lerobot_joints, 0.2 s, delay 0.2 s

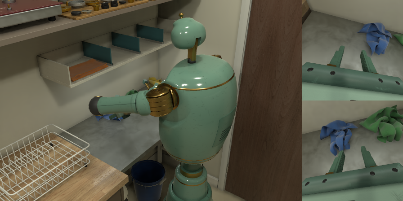R joints 63 42 -94 114 31 -85 -64, 512 -163 991, 79 -1 -62, 0 -100 0, 44. L joints 79 18 -113 104 44 -94 -43, 511 51 989, 79 0 -61, 0 -100 0, 44. Torso joints 440. Base. Camera -600 1126 1919, 54 -69 -48, -79 -61 -1
{"right_j1.pos": 63.3, "right_j2.pos": 42.1, "right_j3.pos": -94.1, "right_j4.pos": 114.1, "right_j5.pos": 30.8, "right_j6.pos": -85.4, "right_j7.pos": -64.0, "right_grip.pos": 40, "left_j1.pos": 78.9, "left_j2.pos": 18.0, "left_j3.pos": -112.7, "left_j4.pos": 104.1, "left_j5.pos": 43.8, "left_j6.pos": -94.4, "left_j7.pos": -42.6, "left_grip.pos": 40, "t1.pos": 440.1, "forward.pos": 0.0, "left.pos": 0.0, "turn_left.pos": 0.0}

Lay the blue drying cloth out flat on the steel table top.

{"right_j1.pos": 63.4, "right_j2.pos": 41.9, "right_j3.pos": -94.1, "right_j4.pos": 114.0, "right_j5.pos": 30.9, "right_j6.pos": -85.6, "right_j7.pos": -64.0, "right_grip.pos": 40, "left_j1.pos": 79.0, "left_j2.pos": 18.3, "left_j3.pos": -112.7, "left_j4.pos": 104.2, "left_j5.pos": 43.5, "left_j6.pos": -93.9, "left_j7.pos": -42.6, "left_grip.pos": 40, "t1.pos": 440.1, "forward.pos": -2.7, "left.pos": -35.9, "turn_left.pos": -0.2}
